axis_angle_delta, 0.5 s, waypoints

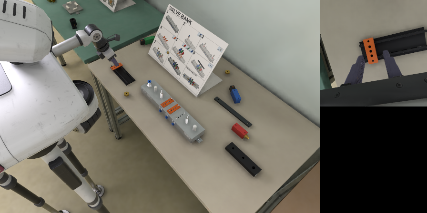R 551 371 64, 31 0 -95, 0 -100 0, 40. Base. Camera 180 -537 937, 36 48 -80, 80 -60 0

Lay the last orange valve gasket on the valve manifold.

position: 1.5 0.8 -3.7; rotation: -0.26 -0.57 0.78 0.7
base: 0.0 0.0 0.0
